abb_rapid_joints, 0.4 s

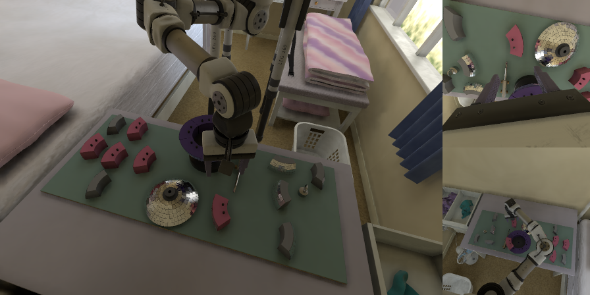R joints 40 100 -94 93 -79 86 31, 781 61 177, 0 0 -100, 37 -93 0, 72. Torso joints 636. Base. Camera 1069 97 604, -63 -12 -76, -26 96 7
MoveAbsJ [40.1,100.4,-93.7,92.9,-79.5,85.9,30.6], vmax, fine, tool0;
g_MoveTo 72.3;
Set_torso [636.4];
Set_base [0.0,0.0,0.0];

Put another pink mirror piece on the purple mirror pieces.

MoveAbsJ [33.8,94.2,-99.3,81.7,-84.5,81.1,27.0], vmax, fine, tool0;
Set_base [0.0,-0.1,0.0];
